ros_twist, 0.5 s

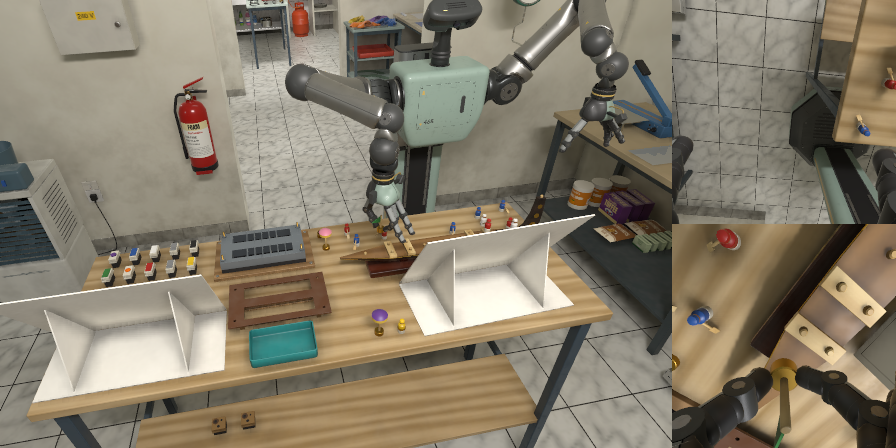R 496 -331 137, 1 -1 -100, 75 66 0, 15, tips 0 -17 144, 23 87 141, 0 15 146, -23 84 143. L 418 342 266, 0 0 -100, 0 -100 0, 126, tips 0 76 145, 23 -102 129, 0 -74 147, -23 -102 129. Base. Camera 1442 -633 850, -80 15 -58, 20 98 -3

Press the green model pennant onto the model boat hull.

right_twist: {linear: {x: 0.034, y: -0.076, z: -0.006}, angular: {x: 0.01, y: -0.01, z: -0.72}}
right_gripper: {position: 0.001}
right_thumb: {thumb_x: 0.000, thumb_y: 0.000, thumb_z: 0.000}
right_index: {index_x: 0.000, index_y: 0.000, index_z: 0.000}
right_middle: {middle_x: 0.000, middle_y: 0.000, middle_z: 0.000}
right_ring: {ring_x: 0.000, ring_y: 0.000, ring_z: 0.000}
left_twist: {linear: {x: 0.000, y: -0.001, z: 0.000}, angular: {x: 0.00, y: 0.00, z: 0.00}}
left_gripper: {position: 0.126}
left_thumb: {thumb_x: 0.000, thumb_y: 0.000, thumb_z: 0.000}
left_index: {index_x: 0.000, index_y: 0.000, index_z: 0.000}
left_middle: {middle_x: 0.000, middle_y: 0.000, middle_z: 0.000}
left_ring: {ring_x: 0.000, ring_y: 0.000, ring_z: 0.000}
cmd_vel: {linear: {x: 0.000, y: 0.000}, angular: {z: 0.000}}
